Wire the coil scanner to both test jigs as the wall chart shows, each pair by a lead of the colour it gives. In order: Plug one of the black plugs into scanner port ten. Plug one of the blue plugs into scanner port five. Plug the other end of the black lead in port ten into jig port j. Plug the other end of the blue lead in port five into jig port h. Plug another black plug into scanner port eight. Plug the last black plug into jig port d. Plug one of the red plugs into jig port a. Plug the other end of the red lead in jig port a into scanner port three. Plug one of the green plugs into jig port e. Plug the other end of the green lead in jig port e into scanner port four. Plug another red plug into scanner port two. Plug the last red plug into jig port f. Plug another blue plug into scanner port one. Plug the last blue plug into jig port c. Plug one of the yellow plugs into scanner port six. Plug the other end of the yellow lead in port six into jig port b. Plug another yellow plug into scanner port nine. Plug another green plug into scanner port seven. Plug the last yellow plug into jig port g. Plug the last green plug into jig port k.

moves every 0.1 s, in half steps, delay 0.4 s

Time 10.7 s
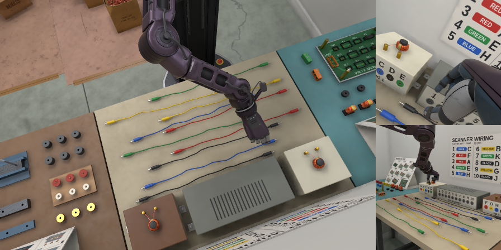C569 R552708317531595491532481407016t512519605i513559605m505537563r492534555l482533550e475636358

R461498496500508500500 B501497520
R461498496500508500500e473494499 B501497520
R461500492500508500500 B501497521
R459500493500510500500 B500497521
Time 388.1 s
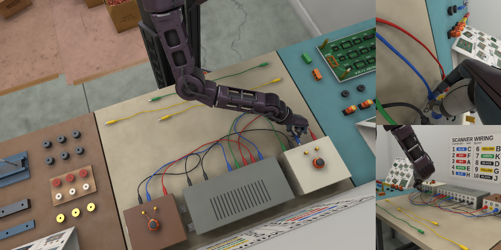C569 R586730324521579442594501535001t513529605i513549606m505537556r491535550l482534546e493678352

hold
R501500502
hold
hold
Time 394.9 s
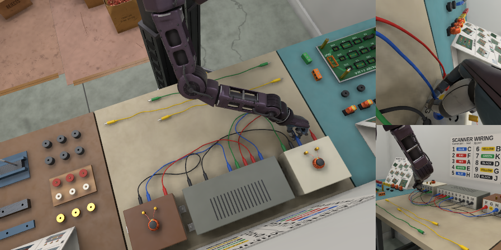C569 R587731323519579442595500531003t515528605i514550606m506537560r492534553l482534547e494678353

Rt501501500
hold
hold
Rt500505500i501495500
R502498504
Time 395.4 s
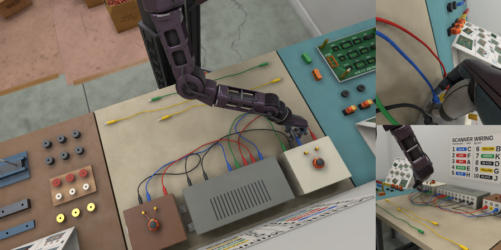C569 R586731324519579442595500531006t512526605i513553605m506536563r492534555l482533549e493679353

Rt500505500i501495500
Rt500505500i500495500
Rt500505500i500497500
Rt500502499i500497499
Rt500506497i501493497m500500498r500500499l500500499
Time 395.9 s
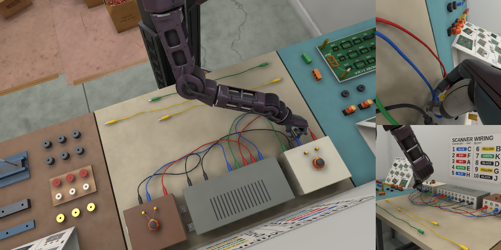C569 R586731324519579442595500532000t513530605i514549606m506536563r492534555l482533550e493679353

Rt501507497i502491497m500500497r500500497l500500498
Rt500505498i501494498
Rm500500497l500500498
Rr500500498l500500498
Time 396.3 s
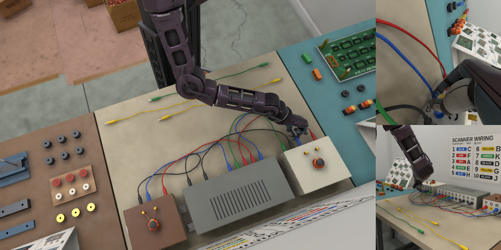C569 R586731324519579442595500532000t513531605i513548606m506536563r492534555l482533550e493679354

Rm500500498
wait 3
R502498499
R501498497
R502498495
R503500492t500506498m500500499r500501499l500501499
R503500492t500507498i501493498m500501498
R504500489t500508498i501492498r500501498l500501498
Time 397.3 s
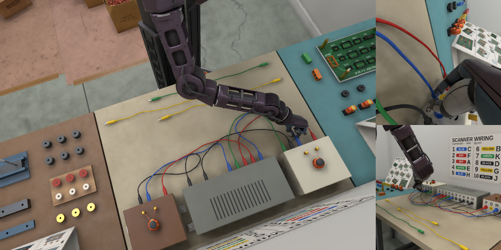C569 R586731324519579442595500531000t513531604i514547605m506536558r492534551l482533547e493679353

R503500488t499509497i501491497m500500498
R505500487t499511496i501490496m500500498r500500498l500501498
R504500485m500500498r500501498
R504500485l500501498
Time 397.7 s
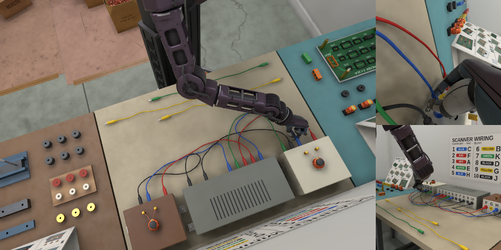C569 R586731323519579442595500532000t514532604i514546605m506537557r492535551l482534546e494678353

R502500486m500501498
R503498488
hold
hold
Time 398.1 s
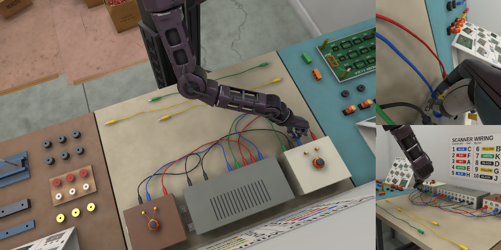C569 R587731323519579442595500532000t514532604i514546605m506537554r492535549l482535544e495678353

R502498490
R501498493
R499498494
R498498496
